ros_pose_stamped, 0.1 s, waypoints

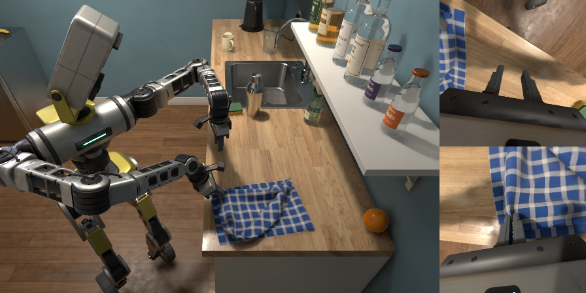R 398 264 948, 27 47 -84, 87 -49 0, 3. L 270 384 1022, 0 0 -100, -88 48 0, 35. Camera 859 -202 1775, -52 52 -68, 71 71 0
right_pose: {position: {x: 0.3984, y: 0.2637, z: 0.9477}, orientation: {x: -0.828, y: -0.485, z: -0.242, w: 0.140}}
right_gripper: {position: 0.0033}
left_pose: {position: {x: 0.2701, y: 0.3839, z: 1.0217}, orientation: {x: -0.509, y: 0.861, z: 0.000, w: 0.001}}
left_gripper: {position: 0.0348}

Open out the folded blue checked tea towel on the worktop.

right_pose: {position: {x: 0.3949, y: 0.2631, z: 0.9328}, orientation: {x: -0.828, y: -0.487, z: -0.241, w: 0.138}}
right_gripper: {position: 0.0004}
left_pose: {position: {x: 0.2702, y: 0.3838, z: 1.0214}, orientation: {x: -0.506, y: 0.863, z: 0.001, w: 0.001}}
